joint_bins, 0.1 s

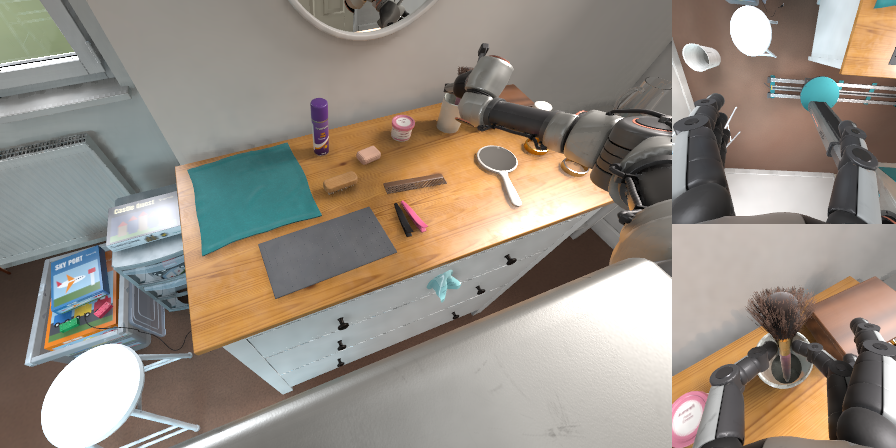R joints 62 58 -80 68 28 -40 162, 768 -659 124, 69 -39 -61, -50 -87 0, 15, tips 0 -17 145, 23 80 144, 0 16 147, -23 80 144. L joints 22 118 -7 120 -59 91 -67, 324 429 387, 0 0 -100, 0 -100 0, 126, tips 0 76 145, 23 -74 147, 0 -74 147, -23 -74 147. Torso joints 869. Base. Head -20 55. Camera 118 -25 629, 54 -20 -82, -35 -94 0

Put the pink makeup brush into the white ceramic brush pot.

128 128 128 128 128 128 128 58 128 123 128 128 137 123 128 133 128 128 137 123 128 128 128 128 128 128 128 255 128 128 128 128 126 127 128 128 128 128 126 127 128 128 128 128 128 128
